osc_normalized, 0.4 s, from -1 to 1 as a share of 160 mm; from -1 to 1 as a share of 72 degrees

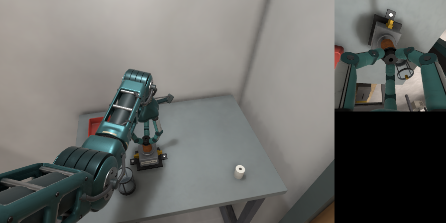R 473 -342 123, -17 8 -98, -87 46 19, 23, tips 0 -21 152, 17 10 152, -17 10 152. Base. Camera 21 -185 716, 63 -33 -71, -47 -88 -1

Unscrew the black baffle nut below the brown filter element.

[-0.003, 0.006, 0.000, 0.005, 0.003, 0.654, 0.89, 0.000, 0.023, -0.007, -0.024, -0.014, -0.009, 0.019, -0.015, -0.009, 0.000, 0.000, 0.000]
